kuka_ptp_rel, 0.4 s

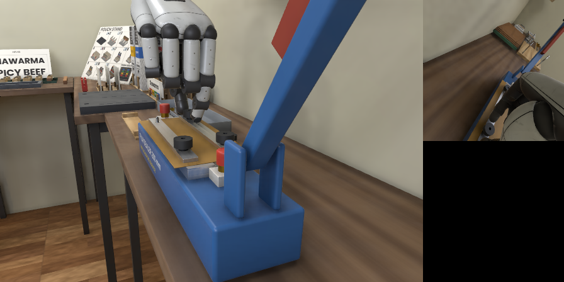R joints -12 6 89 -72 109 64, 573 -26 101, 0 0 -100, 10 -99 0, 17, tips 21 39 177, 22 94 178, 9 61 103, -14 57 92, -31 56 82. Torso joints 204. Base. Camera 411 -507 205, 37 88 -31, 92 -39 0

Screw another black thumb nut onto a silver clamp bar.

PTP_REL {A1 3.27, A2 -10.47, A3 11.35, A4 13.67, A5 -26.92, A6 -15.65}
SET_little({little_x -0.5, little_y 0.0, little_z 2.1})
